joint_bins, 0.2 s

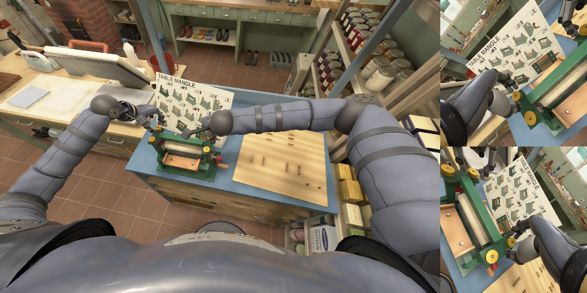R joints 77 15 -100 105 38 -70 78, 481 67 224, -1 -1 -100, 92 40 -1, 32, tips 15 24 124, 24 70 126, 6 70 125, -10 41 57, -22 41 52. L joints 18 51 -19 110 52 -68 7, 517 294 226, -1 -1 -100, -93 37 0, 31, tips 15 -24 124, 24 -70 125, 6 -70 126, -10 -42 57, -22 -41 51. Torso joints 911. Base. Camera 117 5 747, 52 3 -85, 6 -100 0

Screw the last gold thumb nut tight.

137 140 120 122 159 185 48 93 128 129 128 128 127 128 128 128 128 128 129 130 128 127 129 126 111 126 142 67 95 207 96 128 128 128 128 129 128 128 128 128 128 128 131 129 129 131 128 128 128 128
